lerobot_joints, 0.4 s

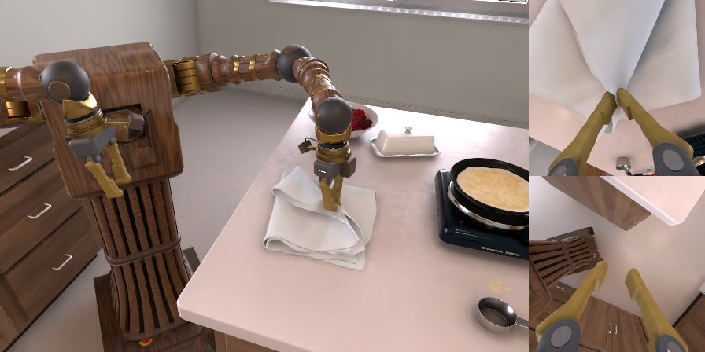R joints 124 24 79 98 117 78 -169, 444 -36 1060, 10 18 -98, 86 -50 0, 30. L joints 113 46 66 70 -78 -83 49, 581 387 965, 12 4 -99, -48 87 -2, 2. Torso joints 325. Camera 1116 -41 1514, -73 35 -58, 43 90 1
{"right_j1.pos": 123.6, "right_j2.pos": 24.4, "right_j3.pos": 79.1, "right_j4.pos": 97.9, "right_j5.pos": 117.5, "right_j6.pos": 77.7, "right_j7.pos": -169.1, "right_grip.pos": 30, "left_j1.pos": 112.9, "left_j2.pos": 46.5, "left_j3.pos": 66.3, "left_j4.pos": 69.7, "left_j5.pos": -77.8, "left_j6.pos": -83.0, "left_j7.pos": 49.2, "left_grip.pos": 2, "t1.pos": 325.2}

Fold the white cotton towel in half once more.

{"right_j1.pos": 123.6, "right_j2.pos": 24.4, "right_j3.pos": 79.1, "right_j4.pos": 97.9, "right_j5.pos": 117.6, "right_j6.pos": 77.7, "right_j7.pos": -169.1, "right_grip.pos": 30, "left_j1.pos": 110.9, "left_j2.pos": 46.6, "left_j3.pos": 65.7, "left_j4.pos": 68.5, "left_j5.pos": -77.8, "left_j6.pos": -80.0, "left_j7.pos": 46.0, "left_grip.pos": 0, "t1.pos": 325.1}
